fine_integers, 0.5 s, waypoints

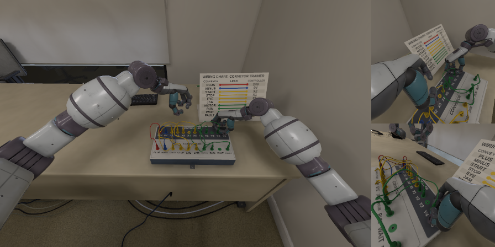R 729 -181 61, -20 29 -94, 76 65 4, 0, tips 25 43 133, 27 68 135, 9 56 78. L 725 5 212, -22 -30 -93, -82 58 1, 13, tips 24 -35 133, 26 -81 135, 9 -54 93. Base. Head 0 45. Camera 223 0 630, 71 0 -71, 0 -100 0
72944,-18069,6079,-11796,-25665,-2623,0,2537,4319,13265,2747,6834,13452,876,5614,7849,72538,473,21174,12803,-24745,2420,1260,2391,-3477,13322,2577,-8145,13511,886,-5408,9326,0,0,0,-9,7869

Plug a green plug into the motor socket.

72933,-18069,5970,-11988,-25558,-2619,34,2633,6219,12373,3144,5101,12390,879,5526,7842,72662,444,21099,12802,-24736,2407,1280,2387,-3500,13317,2549,-8171,13474,887,-5411,9340,77,-11,-1,-3,7870
